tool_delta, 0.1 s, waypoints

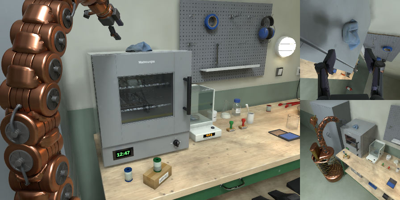R -140 -70 941, 26 50 83, 15 -87 47, 61. Camera 612, -1 27 96, 100 3 0

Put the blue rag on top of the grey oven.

R500500497500500500519
